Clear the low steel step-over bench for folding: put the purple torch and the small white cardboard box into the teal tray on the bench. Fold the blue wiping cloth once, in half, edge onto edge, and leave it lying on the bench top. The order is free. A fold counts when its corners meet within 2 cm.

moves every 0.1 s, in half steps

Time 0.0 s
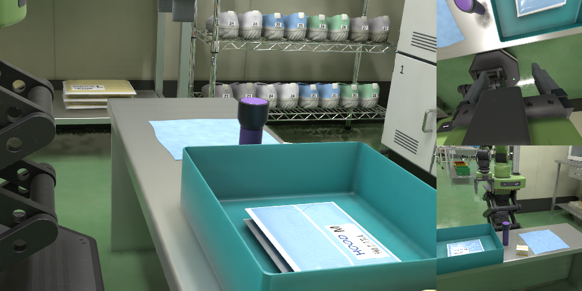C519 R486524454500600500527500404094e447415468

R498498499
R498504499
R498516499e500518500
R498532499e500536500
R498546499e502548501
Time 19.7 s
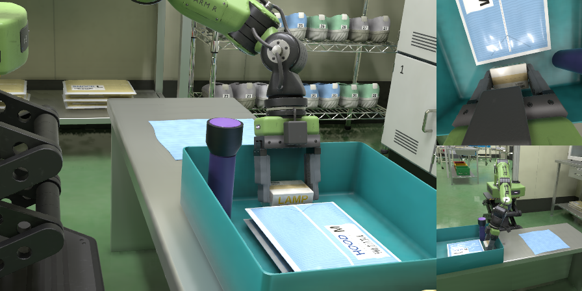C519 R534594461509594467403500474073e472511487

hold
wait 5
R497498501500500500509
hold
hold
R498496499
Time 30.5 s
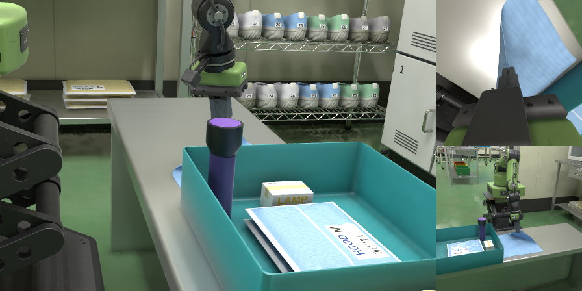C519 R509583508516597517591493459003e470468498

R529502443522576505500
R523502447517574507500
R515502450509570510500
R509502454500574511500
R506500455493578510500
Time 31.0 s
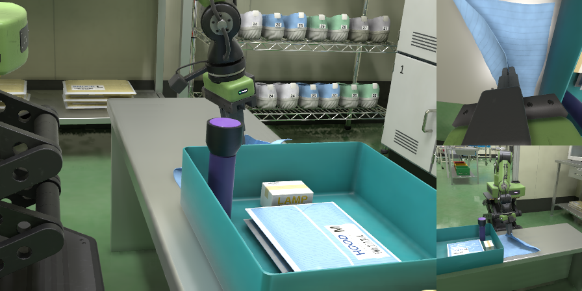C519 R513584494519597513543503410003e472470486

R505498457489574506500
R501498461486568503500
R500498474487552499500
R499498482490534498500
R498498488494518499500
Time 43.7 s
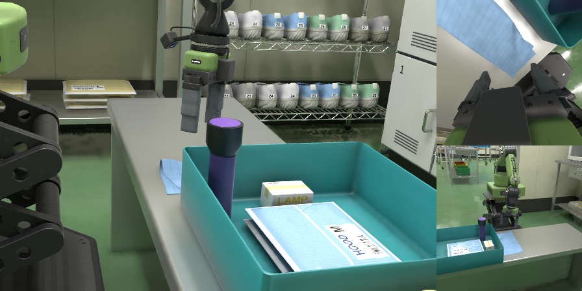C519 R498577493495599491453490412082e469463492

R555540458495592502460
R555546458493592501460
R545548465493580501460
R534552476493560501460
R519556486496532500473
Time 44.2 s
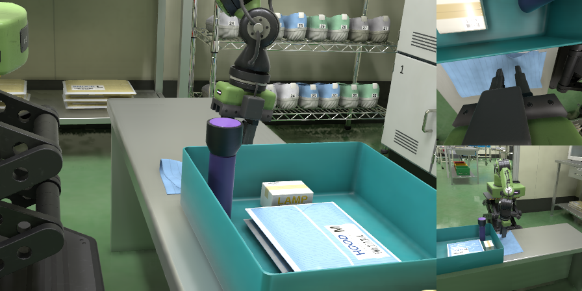C519 R511589484485599492406484469019e474486486

R507556494499512497500
R503544499
R500528500501498498515
R494512499501498494500
R486508498502500490530
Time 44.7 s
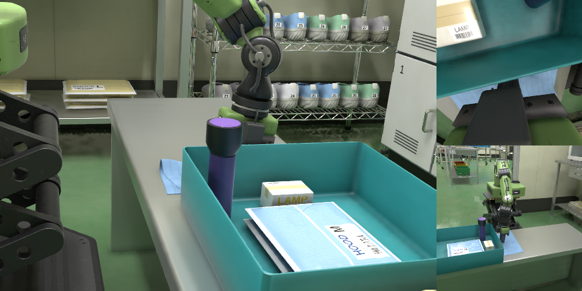C519 R512599484487599493404486474008e475495485

R482508497503500488500
R482508497504498491525
R480508496502498494500
R480508496502500496516
R476506494500500500500
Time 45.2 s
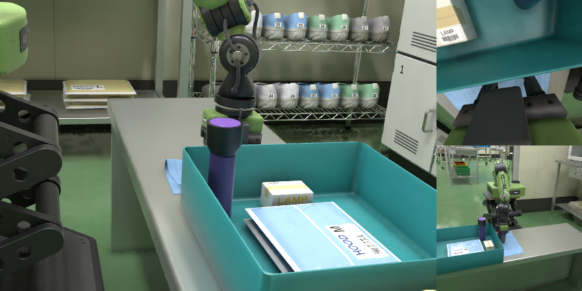C519 R508599483496600495404495474061e474487480

R478506495500498500516
R475504493
R478504495499500502516
R476504494
R480504496
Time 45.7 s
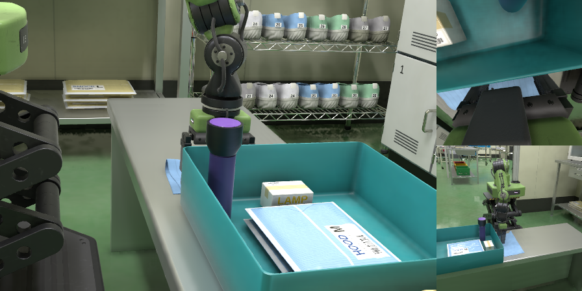C519 R504599481498600496403497474093e474484477

R484504497498498504497
R487500499
R489480500
R486458503498500504490
R475448522502500501460e491448496
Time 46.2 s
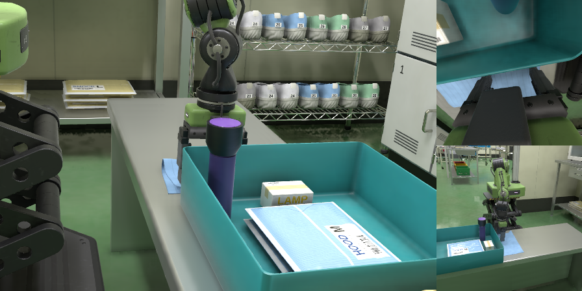C519 R501595481497600495404496474083e473479477

R461452544503500499460
R446462566503500497460
R438470580505500498462
R445476572505500498500
R462482553503500497500
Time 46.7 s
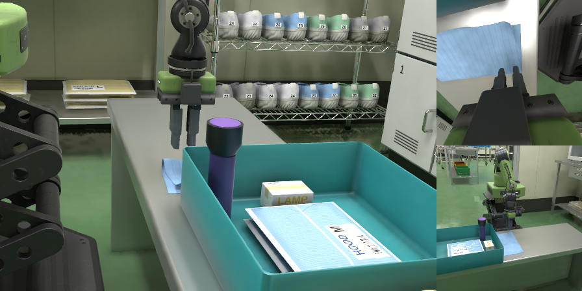C519 R488586498500600499403500474016e471467482

R479490528
R492496509
hold
hold
R509514504
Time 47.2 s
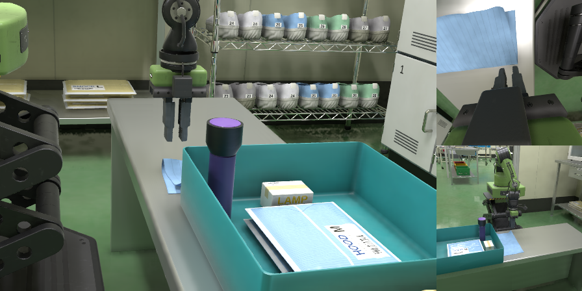C519 R486585502501600500404500474016e471466484

R520530509
R526538511
R522536509
R513530506
R504524502
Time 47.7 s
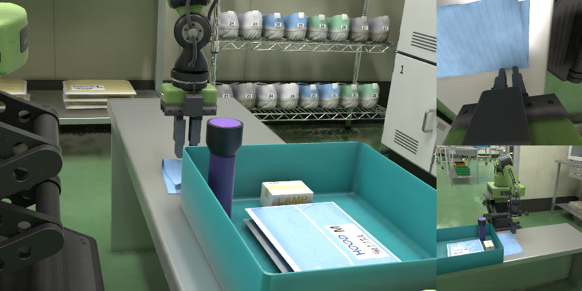C519 R491593504500600500404500474016e473476487

R498518499
R498514499
R501514498
R501512498
R500508500
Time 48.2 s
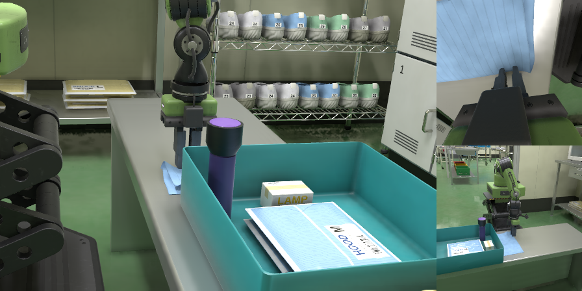C519 R491599504500600500404500474016e474480487

R497506501
R498504499
R498500499
R500482500
R500460500
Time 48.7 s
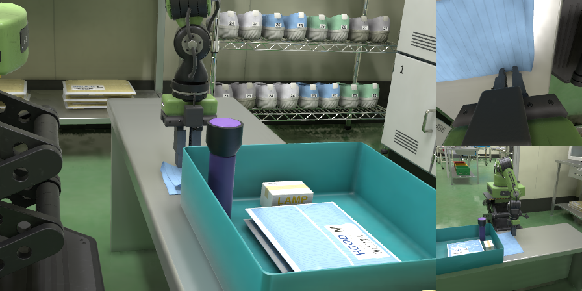C519 R491597504500600500404500474016e474480487

R502436510
R504424526500500500540
R506422542500500500540
R505426554500500500540
R507428566500500500540
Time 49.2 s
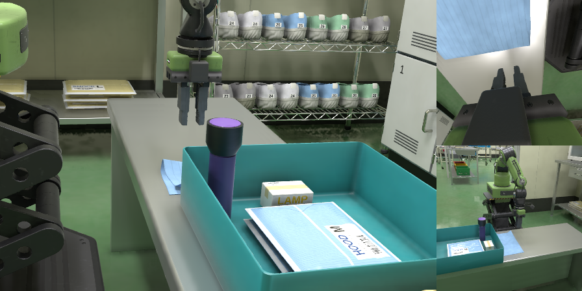C519 R493578514501600500404501474029e470465491

R511432572500500500540
R512444559499500502540
R510460543502500501540
R504478521
R499492506500500500500
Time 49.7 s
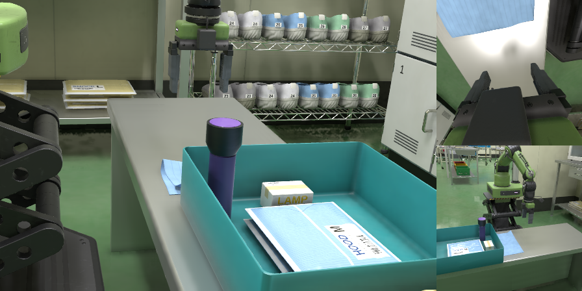C519 R495567526501600500403501474090e466458499

hold
hold
hold
hold
R493502480501500494493
R487510460501500487479
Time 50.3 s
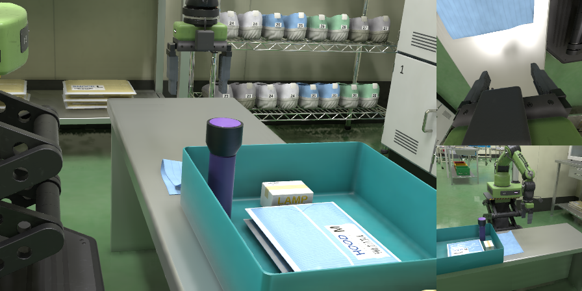C519 R494568524503600500404503474090e466458498

R479518432503500477500
R475526411504500469463
R471532394504500465500e507506427
R474534389503500462472
R479536395503500462500
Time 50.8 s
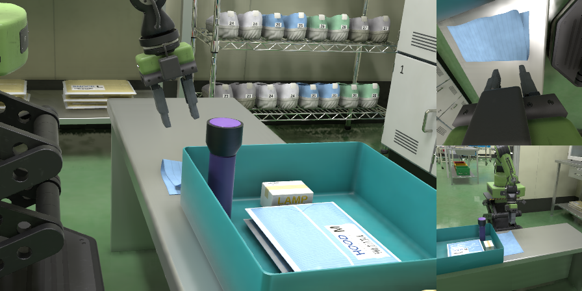C519 R487577498532595503409532474042e467458482

R486536407505498463490
R490538422505498467500
R497538431504500471500
R498538438505500474496
R498536443504500476500
